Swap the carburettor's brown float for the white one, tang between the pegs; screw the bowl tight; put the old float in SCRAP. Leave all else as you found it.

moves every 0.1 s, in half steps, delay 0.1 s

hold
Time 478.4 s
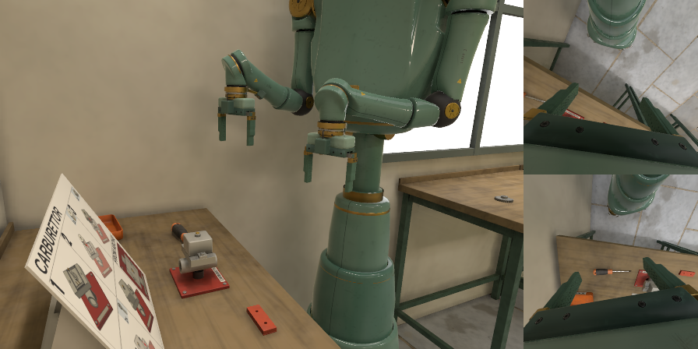C513 R482540511500600501573501432110e533510556 L544559465501600500574499433110e615509477

Le501500491
Le503500479
hold
hold
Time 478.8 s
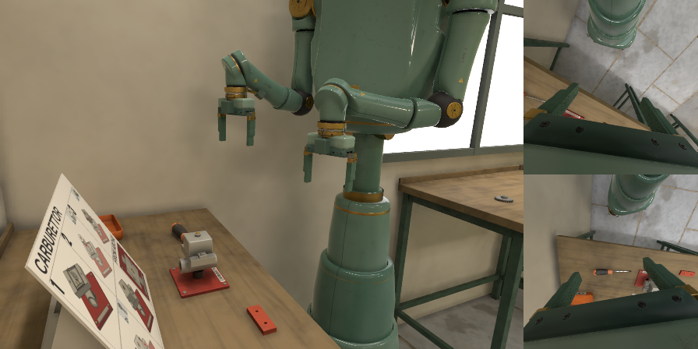C513 R482540511500600501573501432110e533510556 L544559465501600500574499433110e615509475

hold
hold
B502503495
B506509484
B511516471
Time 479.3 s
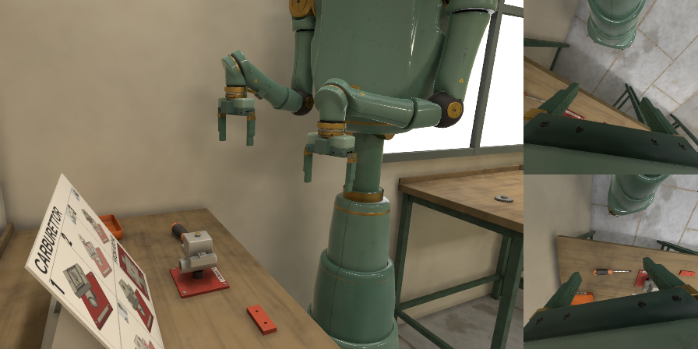C513 R482540512500600501573501431110e534510555 L544559465501600500573499432110e615509473

B516523458
B521529447
B525534438
B528537431
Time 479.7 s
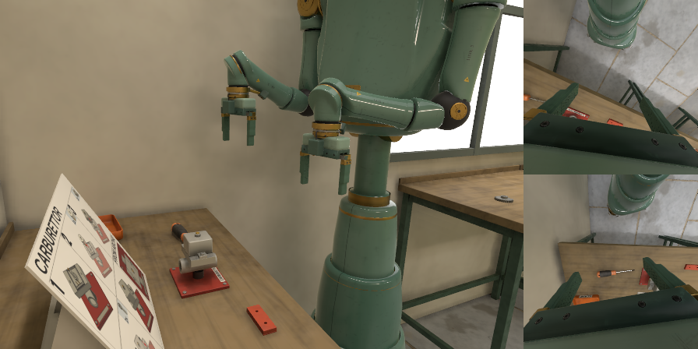C513 R483540513500600501564501423110e540510550 L539559458501600500565499424110e611509458

B529539428
B529539428
B528538431
B526535436
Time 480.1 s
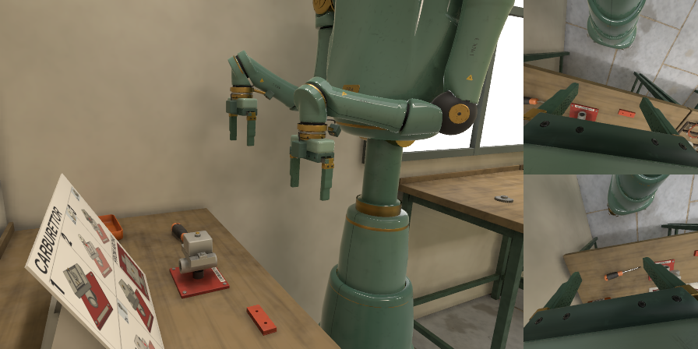C513 R486540513500600501546501411110e550510538 L529559448501600500547499411110e599509433

B522531444
B517525455
B513518468
B508511481
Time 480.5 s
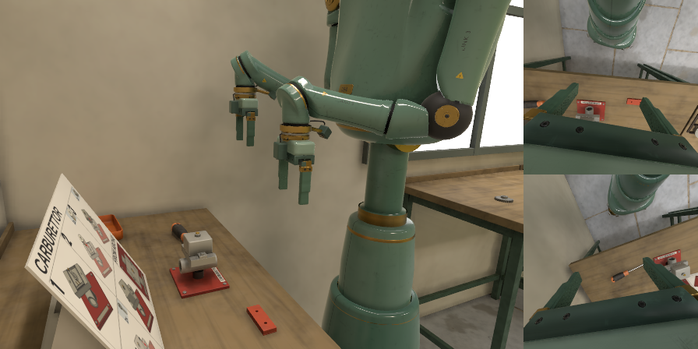C513 R488540513500600501530501405110e556510527 L520559442501600500531500405110e586509416

hold
hold
hold
hold
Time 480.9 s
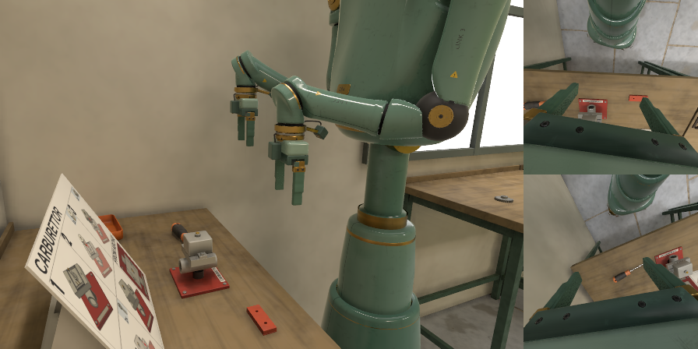C513 R489540514500600501526501404110e556510524 L518559441501600500527499404110e583509412

hold
hold
hold
hold
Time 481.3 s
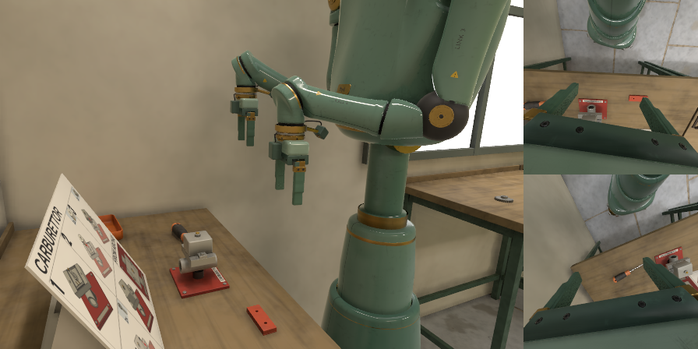C513 R489540514500600501526501404110e556510524 L518559441501600500527499404110e583509412

L498492500502508500500
L494482498502516500497
L490466494504530500500
L484452495508544500496
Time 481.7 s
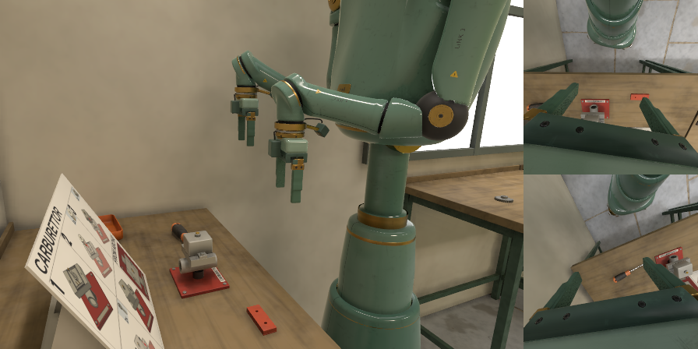C513 R489540514500600501526501404110e556510524 L517557441501600500521500402107e582509412

L480438493510556500500
L478430491510564500497
L478428491512566502500e458490489
L476426489512568504496e444484454
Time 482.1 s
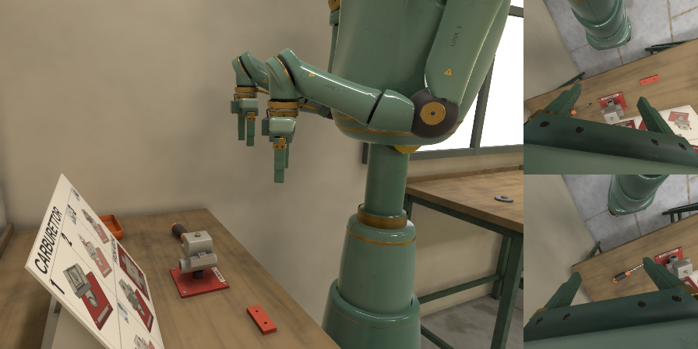C513 R489540514500600501526501404110e556510525 L513544439502600507480507402100e577508411

L474426489512568506500e429472416
L476426489512568506496e420456397
L478426489514566506500e423442401
L476424491514566508497e429436414
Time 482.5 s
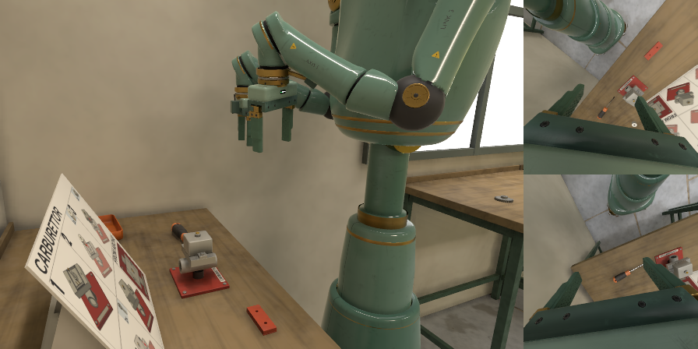C513 R489540514500600501526501404110e556510525 L507528437503599515434513426092e562502396

L476424491514566510500e437434428
L478424491516566511496e446434438
L478424489516566513500e454436450
L478426489516564513497e461440463
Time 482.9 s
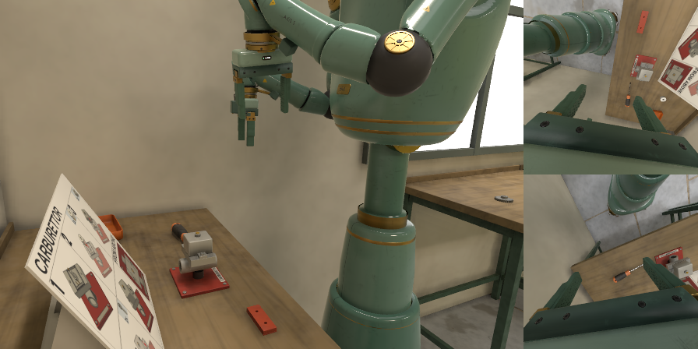C513 R489540514500600501527501404110e556510525 L501511435505597523405512470085e548488379

L476424491517564515500e465444473
L476424491517564517496e467446479
L476426491517564519500e471446479
L478426491517562521496e473448483
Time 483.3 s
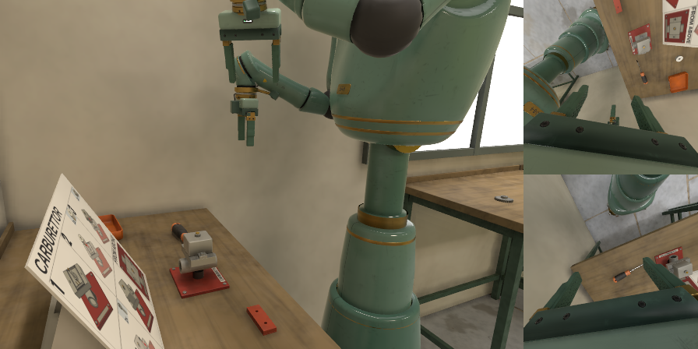C513 R489540514500600501526501404110e556510525 L496494433508595532402501521078e540475373

L478426491517562521500e476450487
L478426491519562523497e476450491
L478424493519562523500e480446489
L478424491519560525496e480442491
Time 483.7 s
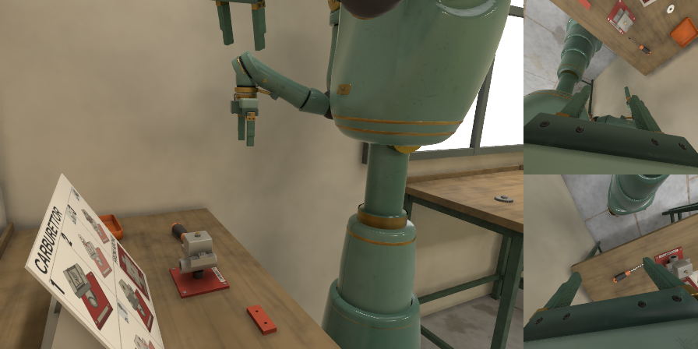C513 R489540514500600501527501404110e556510524 L490478431509591540425480563071e534463370

L478426491519560527500e484446493
L478426491519560529497e484450499
L478426491519558531500e484444499
L478426493519556531496e486440498
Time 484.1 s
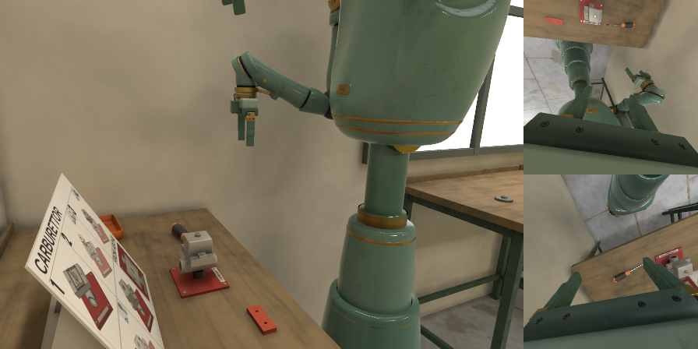C513 R489540514500600501526501404110e556510525 L485461429512587548467458584064e530451368

L480434493517550527500e488452504
L484446495515542524500e490460506
L488462496511528518500e494472504
L494476498506516512500
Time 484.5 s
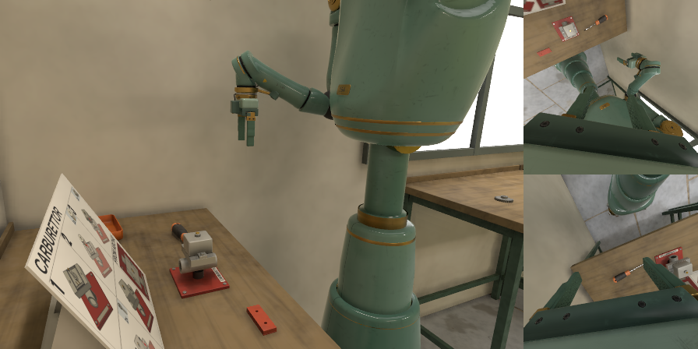C513 R489540514500600501527501404110e556510524 L480446428514583555510444582060e527439369

L498488498504508506500
hold
hold
hold
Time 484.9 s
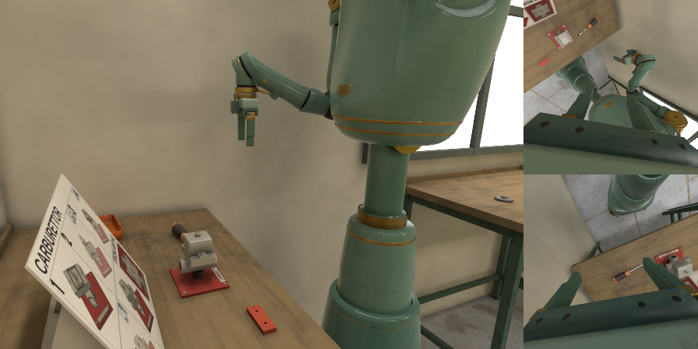C513 R489540514500600501526501404110e556510524 L479443427514581556520442579060e526437370

R498498498500498500500
R492494486498492502500
R477488465492482506500
R462478441488468508500e460494509
R453468420486454510500e444490510
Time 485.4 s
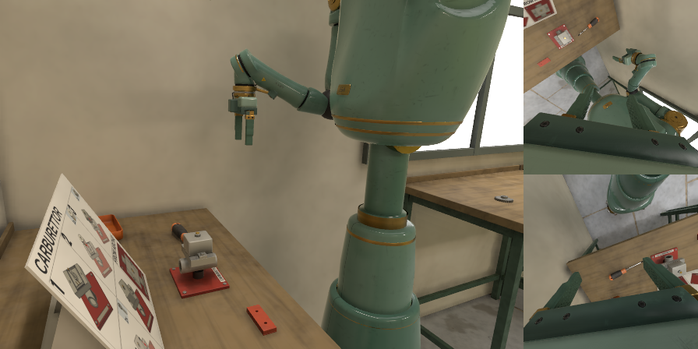C513 R486539510498600498533499406110e554510524 L479443428514581556520442579060e526437370

R449460402486440514500e430486510
R450454390487430516500e418480513
R458450385489422516500e410472515
R468452391491418516500e405462519
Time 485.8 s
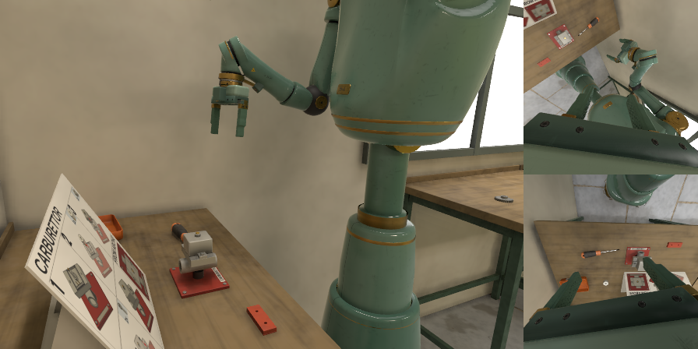C513 R475531489492599487570496429110e539506526 L479443428514581556520442579060e526437370

R479458405494414514500e401450523
R485468426502414512500e401438525
R486480452506420510500e405428529
R481490479510426506500e411420533
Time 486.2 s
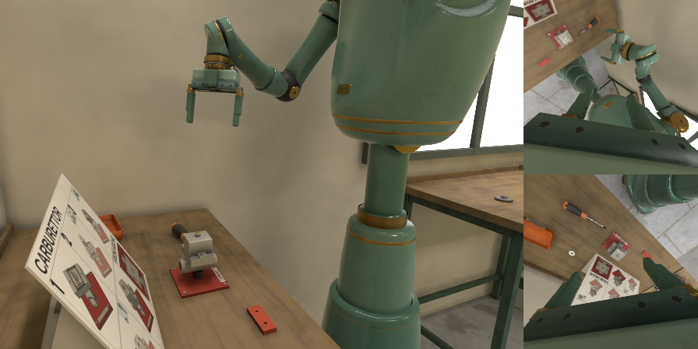C513 R469522467493598480600506494110e511491532 L479443427514581556520442579060e526437370

R474498507514436504500e419414535
R463500533514446500500e429410538
R454500556514456500500e441410540
R446496570514466500500e455412542
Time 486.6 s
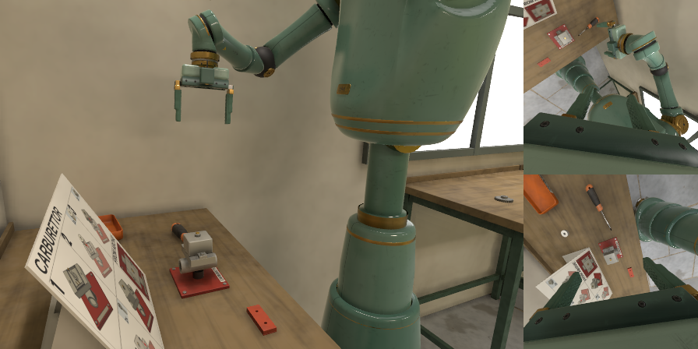C513 R463521468498599489593506536110e499477538 L479443427514581556520442579060e526437370

R443492578512476500500e465416539
R443488578508484500500e475424537
R447484576506490500500e485434535
R454482568504494500500e491444528
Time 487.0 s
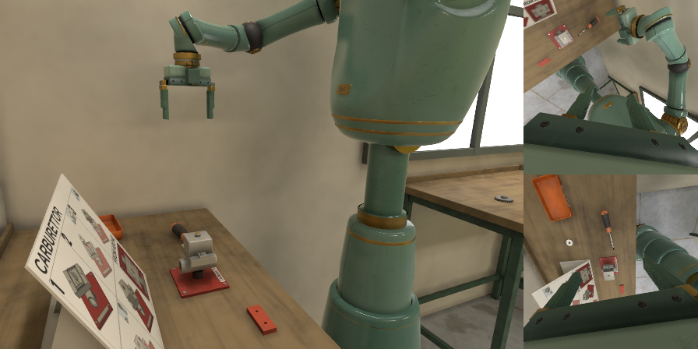C513 R451520484500600498584501554110e491459546 L479443428514581556520442579060e526437370

R462484557502496502500e495456524
R473486543e497470518
R485492525e498482510
R494496510 L502498500
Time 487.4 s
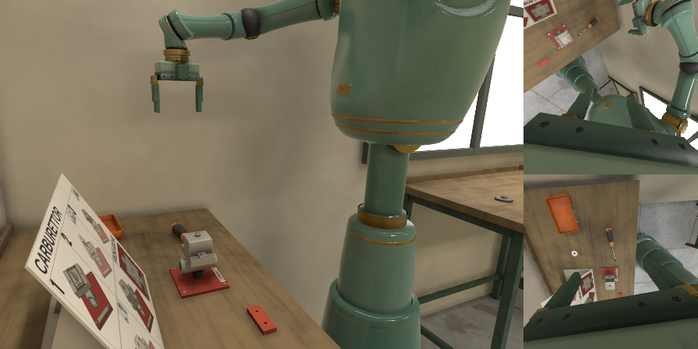C513 R443517497500600499582501557110e489449552 L479443428514581556520442579060e526437370

hold
hold
hold
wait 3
R504498498
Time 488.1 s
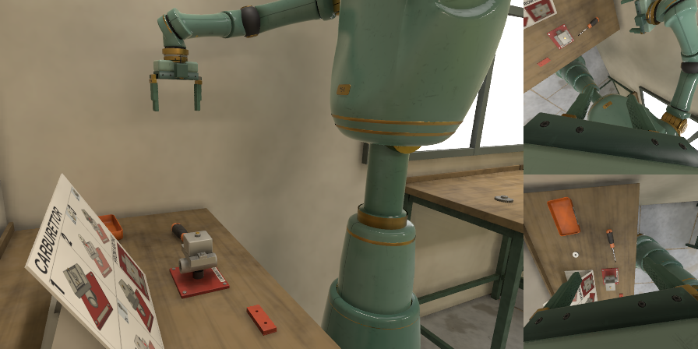C513 R442517498499600499582501557110e489448552 L479443428514581556520442579060e526437370

hold
hold
R500500502
R500502502 L502502500
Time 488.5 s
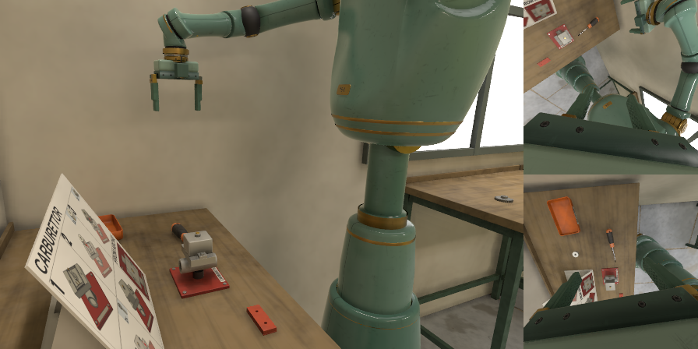C513 R442517498499600500582501557110e489448552 L479443428514581556520442579060e526437370

R502508500e502514500 L502508500e502504496
R502516500e502526500 L502516500e502508496
R500524500e500532500 L500524500e502518496
R500532500e500538500 L500530500e502526496
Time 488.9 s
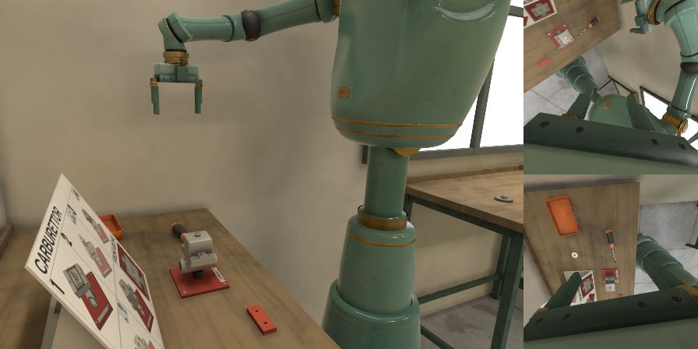C513 R442520498500600500582501557110e490451552 L479446428514581556520442579060e527439369

R500536500e500544500 L500536500e502532496
R500542500e502548500 L502542500e502538496
R502550500e502552498 L502550500e502544496
R502546500e502548498 L502548500e502542496
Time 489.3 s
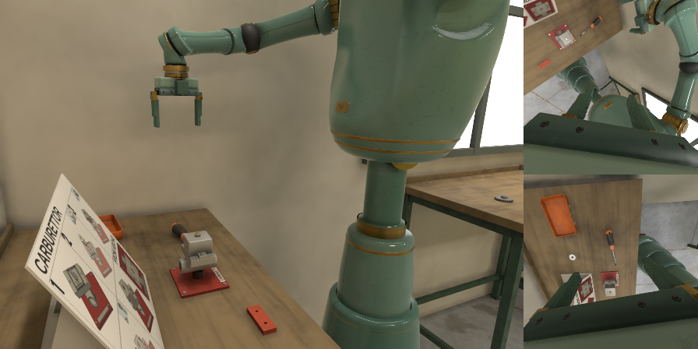C513 R442529498499600500582501557110e490460552 L479455427514581556520442579060e527446368

R502538500e500540500 L502538500e500536498
R500534500e500538500 L502534500e500534498
R500534502e500538500 L500534500e500532498
R500530500e498534502 L500530502e498528498
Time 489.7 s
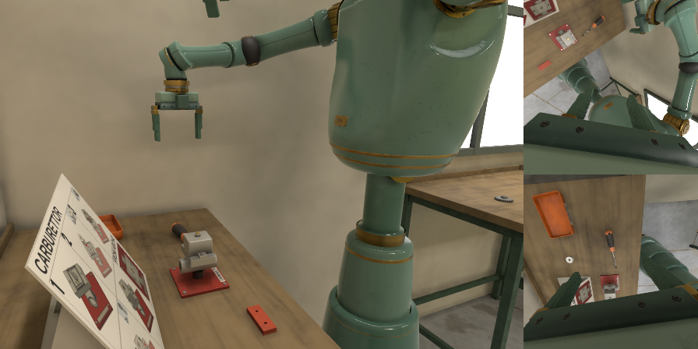C513 R442538498500600500582501557110e490470552 L479464427514581556520442579060e527454367

R502536500e498540502 L502536500e498536498
R502542500e500546500 L502542500e500542498
R500536500e500540500 L500536500e500536498
R500534500e498536500 L500532500e498532498
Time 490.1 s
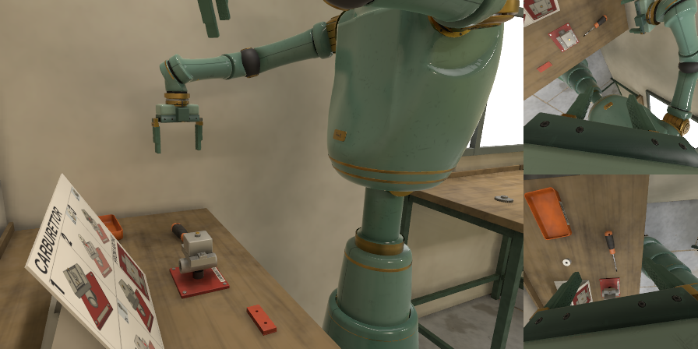C513 R442546498499600499582501557110e490479552 L479473428514581556520442579060e527463367

R502536500e498540502 L502536500e498536498
R502540500e498544502 L502540500e498540496
R502544502e498546502 L502544500e498542496
R500542500e498546502 L500542500e498542498
